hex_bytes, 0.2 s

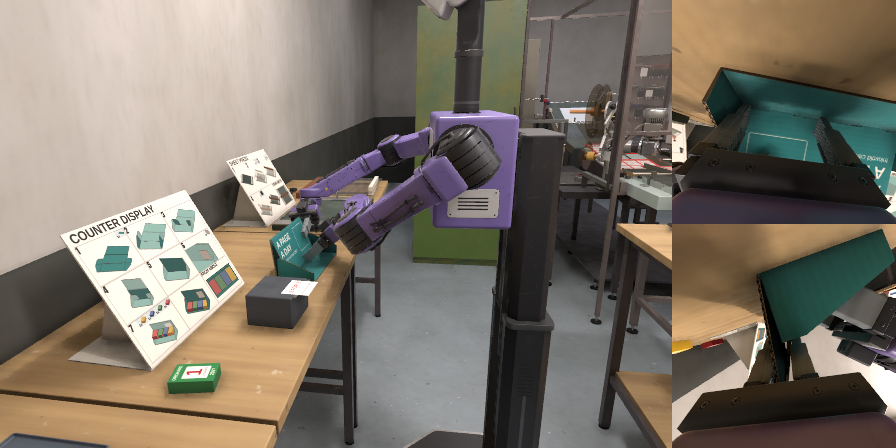R -128 417 1390, -14 37 -92, 97 -14 -20, 22. L -88 470 1361, -71 68 17, -24 0 -97, 90. Base. Camera 1374, -1 27 96, 100 3 0

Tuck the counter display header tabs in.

800800800800800800CC683880183C80080080009E800800800
